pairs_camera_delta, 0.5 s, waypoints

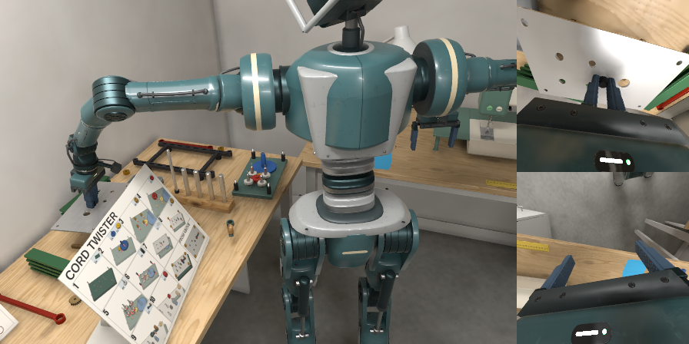R 558 -88 1369, 7 83 55, -100 8 2, 110. L -502 90 1290, -10 81 58, -20 55 -81, 15. Base. Camera 869, -7 -83 -55

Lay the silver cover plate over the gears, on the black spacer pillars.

R: position x=+1 y=+0 z=+0 | L: position x=+58 y=-112 z=+137 rotation rx=+0.8 ry=+5.5 rz=+3.8 grip=-15 | base forward=+0 left=+0 turn_left=+0.0
